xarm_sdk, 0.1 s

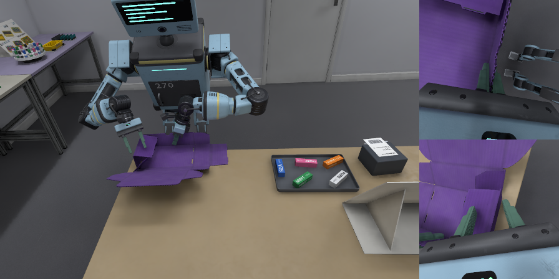R 503 -118 83, 53 33 -78, 45 -89 -7, 53. L 385 21 24, 3 -38 -93, -100 -3 -2, 3. Base. Camera 1389 281 782, -80 -7 -60, -4 100 -6
right.set_servo_cartesian([502.7, -118.2, 83.1, -174.6, -38.4, 23.6])
right.set_gripper_position(409)
left.set_servo_cartesian([385.2, 20.9, 23.7, -178.9, -22.1, -88.6])
left.set_gripper_position(21)
base.move(0.0, 0.0, 0.0)

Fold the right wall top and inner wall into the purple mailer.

right.set_servo_cartesian([505.5, -122.1, 78.5, -166.2, -41.5, 18.7])
right.set_gripper_position(405)
left.set_servo_cartesian([385.7, 21.4, 22.6, -179.2, -22.0, -88.5])
left.set_gripper_position(0)
base.move(0.2, 0.1, 0.0)
